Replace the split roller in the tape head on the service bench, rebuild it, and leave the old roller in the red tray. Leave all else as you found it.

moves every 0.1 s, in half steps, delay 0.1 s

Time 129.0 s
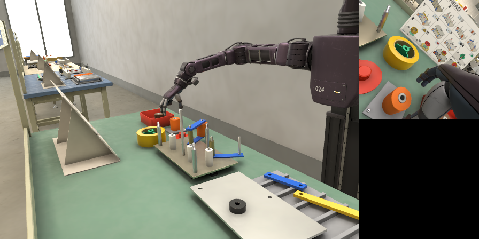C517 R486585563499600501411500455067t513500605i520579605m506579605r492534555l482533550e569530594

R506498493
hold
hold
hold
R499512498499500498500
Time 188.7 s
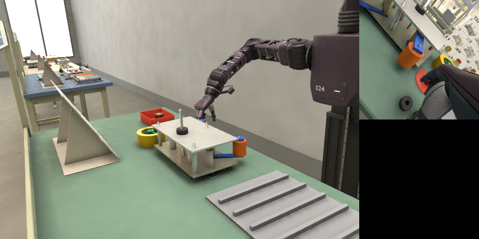C517 R520595546499600500421500438059t513489603i513586605m505536565r492533555l482533550e585526601

hold
hold
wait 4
R498510501t500517502i500489501
R497522503499500498500t500518502i500488501
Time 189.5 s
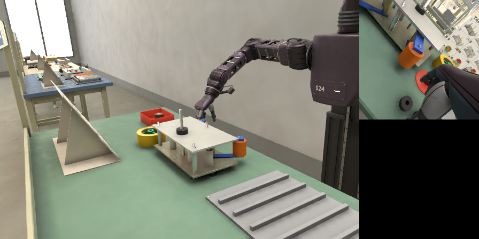C517 R520595546499600500421500438055t513493604i513584605m505537563r492533555l482533550e585527601

R497530503t500516501i500489500
R498534501t500504500i500493499
R499532498t500503500i500498500
R501526497t500502500
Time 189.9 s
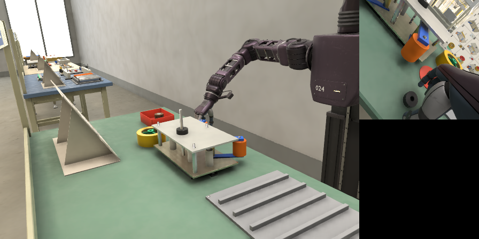C517 R519602547500600500421500438034t513507605i513571605m505537563r492533555l482533550e582527600

R501514497t500508499i500496500m500500499l500500499
Rt500501500i500498500l500501500
Rt500505500i500494500l500500499
Rt500497500i500501500l500500501
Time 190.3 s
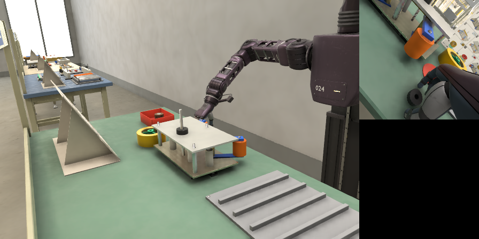C517 R519604547500600500421500438028t513512605i513567606m505537562r492533555l482533550e581528600

Rm500500501
Rt500504500i500495500
Rt500505500i500495500
hold
Rt500504500i500493500
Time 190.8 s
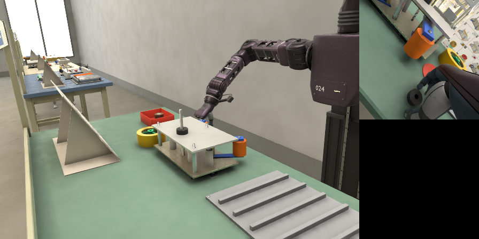C517 R519604547500600500421500438024t513514605i513564606m505537563r492533555l482533551e581528600

Rt500504500
Ri500493500
Rt499504500i500493500
Rt499504500i500493500
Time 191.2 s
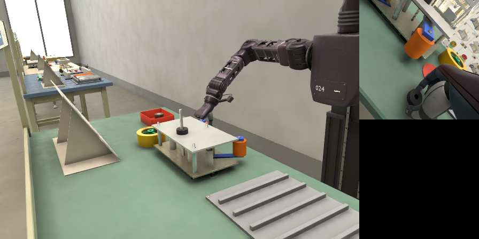C517 R519604547500600500421500438016t513518605i513557606m505537563r492533555l482533551e581528600

Rt499505500i500493500
Rt501505499i501494498m500500499l500500499
Rt501510498i501489496m500500497r500501498l500500498
Rt502515496i503485494r500500497l501500498
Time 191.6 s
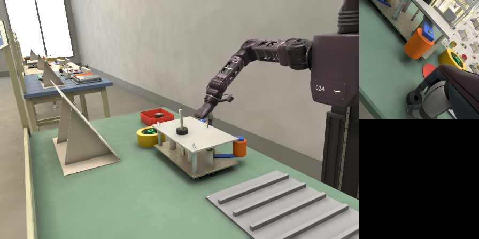C517 R519604547500600500421500438014t513519605i513554606m505537562r492533555l482533550e581528600

R499494498i502487495m500500497l501500498
R501480497t501516496i502486496m500500497r500500498l501501498
R501462497500498500500t501515496r500500498l501500498
R501440497498492501500m500500497r500500498l500500498
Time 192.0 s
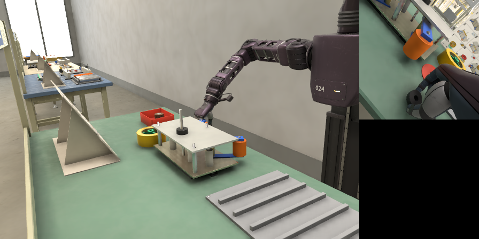C517 R519601547500600500421500438013t513520604i513554606m505537558r492534552l483533547e583527601

R500420489500488500500
R498406473500484500500i503484495m500500497r500500498l500500498
R493408449500482500500
R489420427500480500500
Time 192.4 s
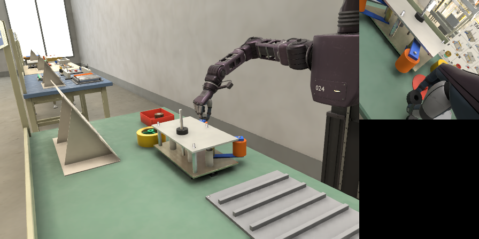C517 R519584544500600500427500431013t513520604i513554606m505537555r492533550l482533545e584525601

R486440409500482500500m500501498r500501498l500501498
R484456399500484500500
R482466393500484500500
R483472391500484500500
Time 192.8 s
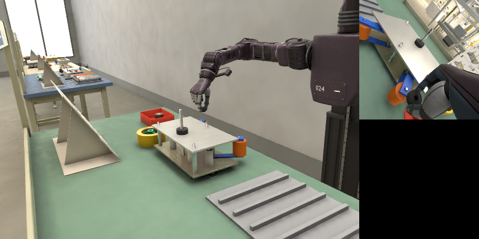C517 R516573528500600500436500423013t513520604i514554606m505538553r492534548l482534543e574527596

R485478388500484500500t502514497r499501499l500501500
R485482388500484500500e419504430
R485486388498484501500e426500426
R485490388498484501500e433502421
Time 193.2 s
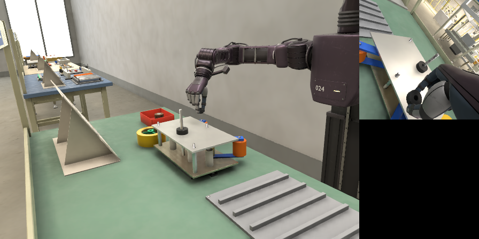C517 R512568502500600500447500415013t513519605i514553606m505538553r491535547l482535543e552529579

R485494390500484500500e436502413
R485498390500484500500
R485502388499484503500
R485506388499484503500
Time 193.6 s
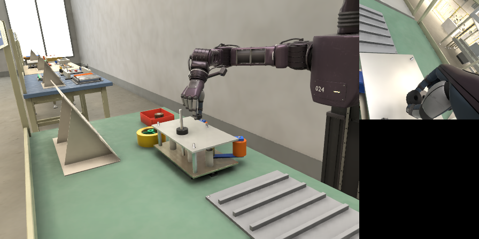C517 R508567479501600500457501410014t513519605i514553606m505538553r491535547l482535543e539530560

R486510392499484503500
R487510395498486501500
R489510410498488501500
R492508435499490503500
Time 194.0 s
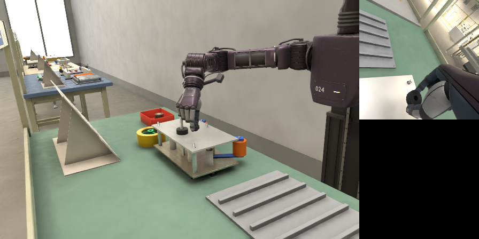C517 R505569459501600500466500406014t513519605i514553606m505538553r491535547l482535543e534532543

R497504460499494503500
R500500483
hold
hold
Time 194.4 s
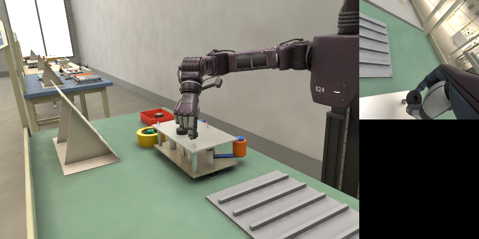C517 R503570449500600500471500404014t513519605i514553606m505538553r491535547l482535543e533533534

Rt502515496i501485495r500501500
hold
hold
R504498500
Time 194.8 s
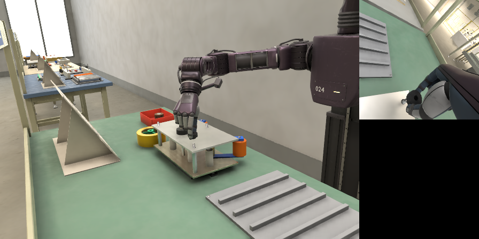C517 R503570449500600499471499404013t514519604i513553606m505538553r491536547l482535543e533533534

R505498502
hold
hold
hold
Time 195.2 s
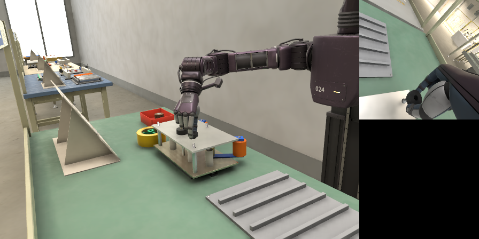C517 R504570450500600499471499404013t514519604i513553606m505538553r491536547l482535543e533533534

R503502497502500499500
R502506495
R503508492504498499500
R503508492
R503508497
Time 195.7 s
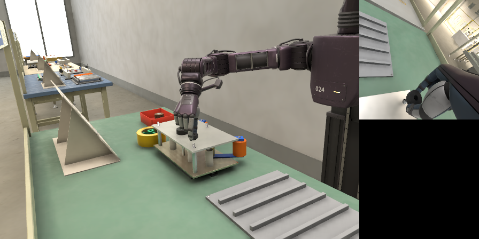C517 R504571449501600501471501404013t514519604i513553606m505538553r491536547l482535543e533533533

R502508499
R502508499
R504508499
R504510499
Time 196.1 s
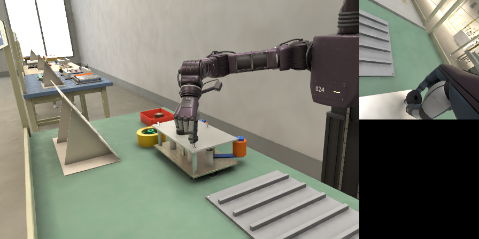C517 R503574449501600501471501404013t514519604i513553606m505538553r491536547l482535543e533534532

R504510499
R502510499
R502508499
hold
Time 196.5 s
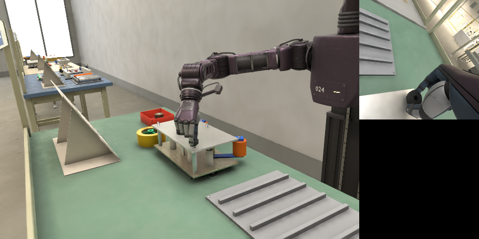C517 R503576448501600501471502404013t514520604i513553606m505538553r491536547l482535543e533535532

R504502500t500515497
hold
hold
hold
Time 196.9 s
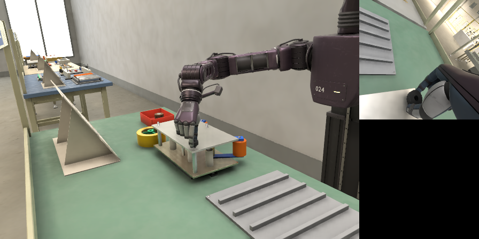C517 R504576449501600501471501404014t513520605i513554606m505538553r491536547l482535543e533535533

Rt500508498i501491497
R503500501t500501500i500499500
R501498508t500498500i500502500
R501494519498500501500t500496500i500503500e501494519
R496496534t500491500i500510499m500500502r500500501l500500501e503492535
R489498545t500489500i501514498m500499505l500498502
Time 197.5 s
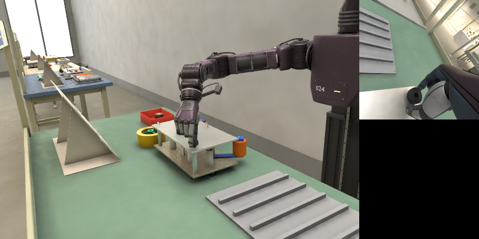C517 R503576452500600500472500404023t513516605i512565606m505538553r491536547l482535543e533534536

R496500546t500493500i501510498m500500505r500498505l501497503
R509498539m500500505r500499503l501499504
R526498524m500500504r500498504l501500503
R539498511i501495500m500499504r500498503l500500502
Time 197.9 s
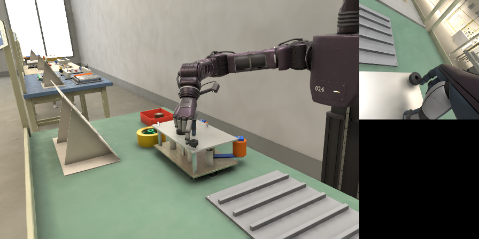C517 R503576460500600500471500404037t513509605i511578604m505537559r491534551l482533547e534535542

R542498492500500500500i503493501r500499503
R545498472t499500500i504491501l500500501
R533498457i504497501l500500501
R504502455i503504501r500501501l501500502
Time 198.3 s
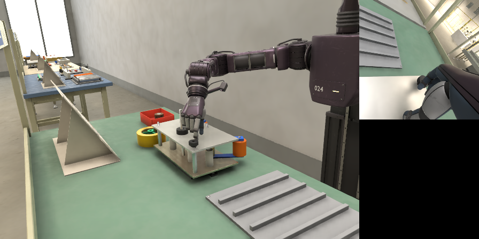C517 R510575457500600500470500405029t513509605i514564604m505537562r491533554l482533549e534535543

R478504470i501506501
R466502490i500506501
R464498507
R468500523i499501500
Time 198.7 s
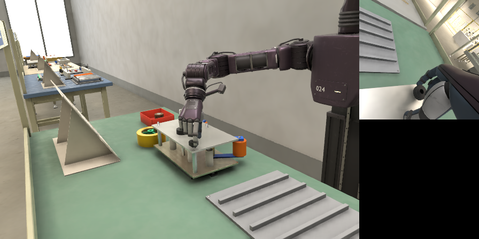C517 R506576453501600500471500404033t512509605i516573606m505537562r491534555l482533550e533535538

R485500534i498497500
R506500536i498494500
R525500527i498491500
R539498513i499490500
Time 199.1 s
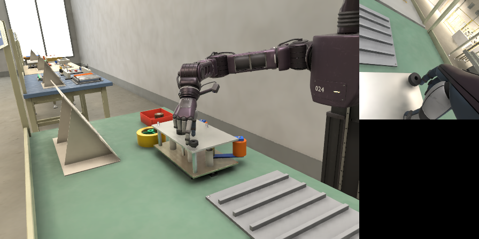C517 R503576460500600500470500405035t512508605i511575605m505537562r491534555l482533550e534535544

R545498493i501490500
R541500473i502494500e497496486
R522500462e495494476
R500500461i501504501
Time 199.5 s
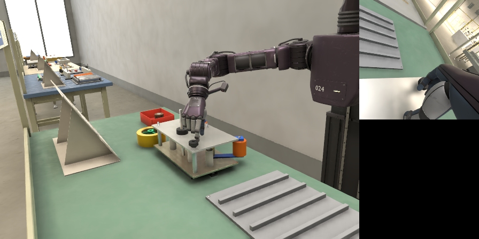C517 R510576457500600500471500404028t512509605i513561605m505537562r491534555l482533550e534535543

R479500474i500507501
R465502488i499511501
R458502508i498513501
R456502524i496511500
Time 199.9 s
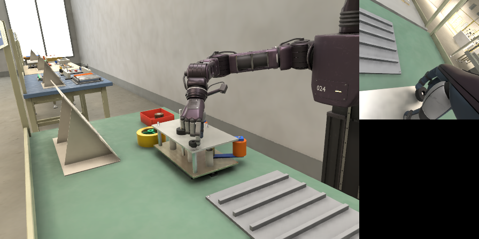C517 R506576453500600500472500404033t512509605i515573606m505537562r491534555l482533550e533535538

R477502535
R504500537i498497500
R527498526i499497500
R538498509i500495500
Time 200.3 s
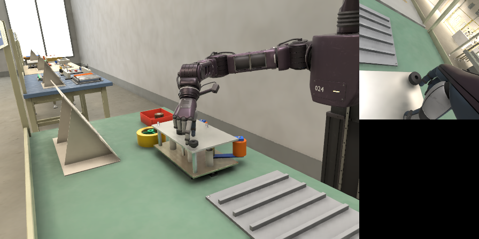C517 R504576460500600500471500404034t512509605i510574605m505537562r491534555l482533550e534535544

R541498490i502495500
R541500473i503497500
R522500462
R499502460i501506500
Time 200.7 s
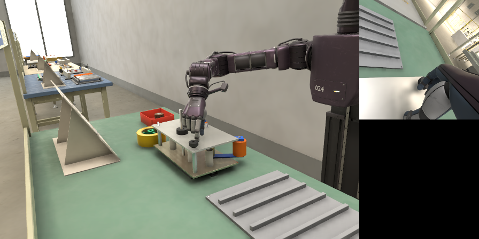C517 R510576457500600500471500404028t512508605i513563605m505537562r491534555l482533550e534535543

R478502472i500508500
R465500486i499510500
R459500505i499510500
R464502523
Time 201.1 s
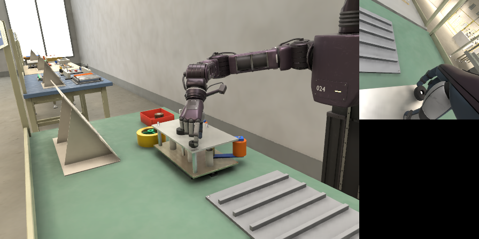C517 R505576453501600500472500404034t512509605i515575605m505537562r491534555l482533550e533536538

R483500534i498499500e503494525
R505498535i497497501
R526496522i498495501
R538498509i500492501
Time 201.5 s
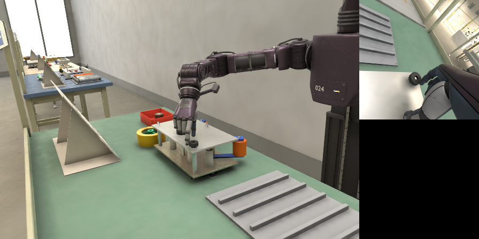C517 R504576460500600500470500404036t512508605i510577605m505537562r491534555l482533550e534535544

R542500492i502491501
R543500473i502492500
R525500460i502499500
R501500459i502504500
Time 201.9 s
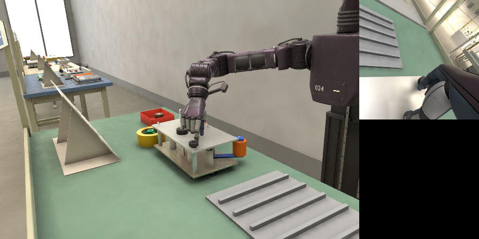C517 R510576457500600500470500404028t512509605i512562605m505536562r491534555l482533550e534535543

R478502472i501507500
R466502483i499511500
R470500494i499512500
R478500500i496511500
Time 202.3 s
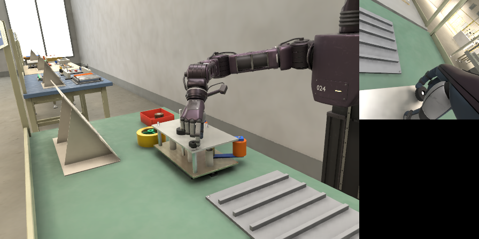C517 R506576453500600500472500404033t512509605i515572605m505537562r491534555l482533550e533536538

hold
Ri497500500
Ri499496500
Ri500495500
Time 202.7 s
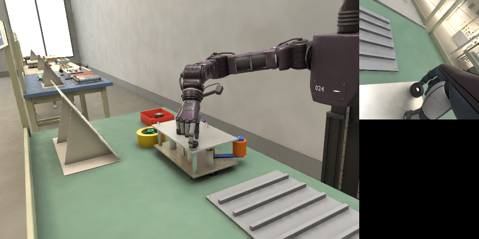C517 R505576453500600500471500404034t512509605i512574605m505537562r491534555l482533550e533535538

Ri501495500
R504500499i501495501
hold
R504498499i501495500
Ri501494500
hold
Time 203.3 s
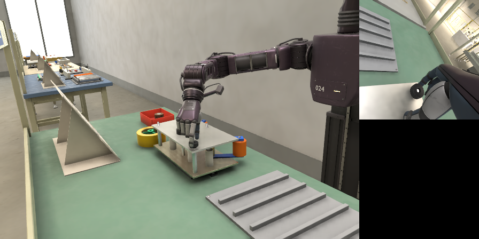C517 R505577453500600500471500404033t512508605i512572606m505537562r491534555l482533550e533535538

hold
R501500504i501494500
R499502509
R493502516
R489500521
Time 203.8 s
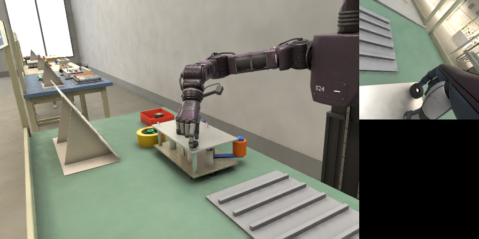C517 R504577453500600500471500404033t512509605i513573605m505537562r491534555l482533550e533536538

R491500531i500491500
R499500537i500489500
R527500537i501488500
R549498526i501490499e507490540
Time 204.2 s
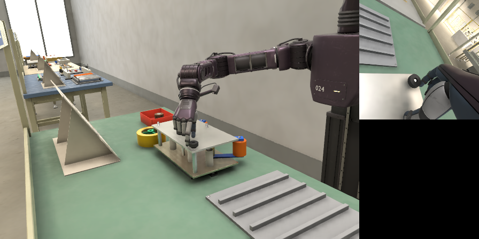C517 R503577459500600500470500404031t512509605i512568605m505537562r491534555l482533550e535536545

R557498491i501497499e501494508
R543498456i500505500e494498474
R508500443i500507501
R475500452i499506501
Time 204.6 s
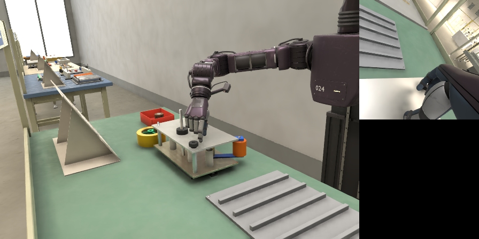C517 R512577456500600500471500404029t512509605i513565605m505537562r491534555l482533550e534535541

R462500480
R465498509
R474498523i500501500
R480498525i500498500
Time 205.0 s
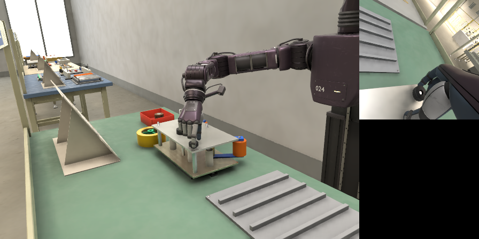C517 R505577453501600500471500404034t512509605i513573606m505537562r491534555l482533550e533535538

R488498530i500494500
R501500536i500493500
R526500535i500492500
R549498526i501491500
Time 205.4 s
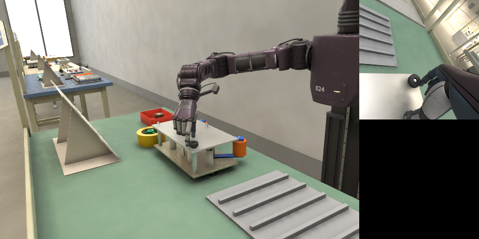C517 R503577459500600500471500404034t512508605i512573605m505537562r491534555l482533550e534536544

R558498490
R545498457i501500500e494496472
R510500443i500503500e490494452
R475498452
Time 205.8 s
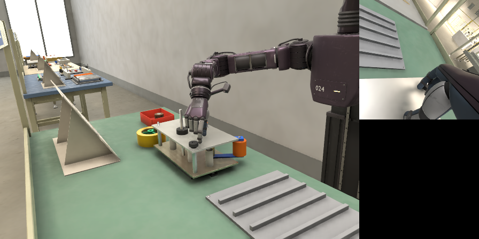C517 R512577456500600500471500404030t512509605i513567605m505537562r491534555l482533550e534535541

R461500483
R466500511i500501500
R474498523
R482498524
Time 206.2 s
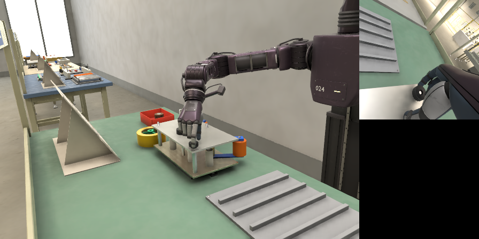C517 R505577453501600500471500404034t512509605i513573605m505537562r491534555l482533550e533535538

R490498530
R503498535i500493501
R526498535i500492501
R549498526i501490501
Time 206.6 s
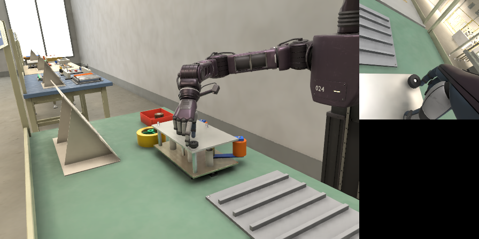C517 R502577458500600500471500404034t512509605i512575605m505537562r491534555l482533550e534536542

R559500492i502492500
R548500458i501498500
R510500443i500503500
R475500452i500504500e492496452
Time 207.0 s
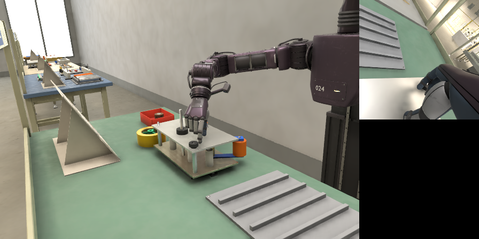C517 R512577456500600500471500404030t512509605i513566606m505537562r491534555l482533550e534536541

R461498483e495496470
R465498509e499496498
R474498523
R480498525
